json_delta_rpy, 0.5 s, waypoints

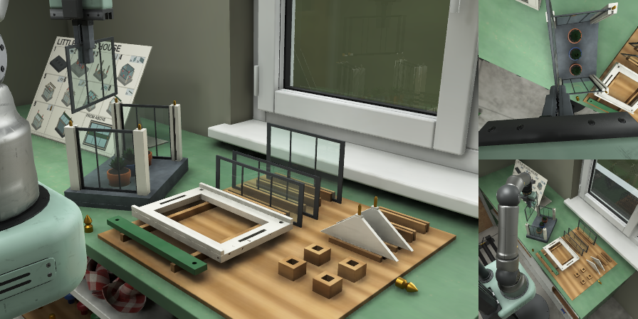R 411 407 1061, -1 0 -100, 55 -84 0, 2. Camera -117 -582 1209, 66 68 -32, 72 -69 0

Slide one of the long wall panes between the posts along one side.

{"arm": {"position": {"x": -2.9, "y": 2.9, "z": -6.6}, "rotation": {"roll": 0.0, "pitch": -0.1, "yaw": 0.9}, "grip": 0.00}}
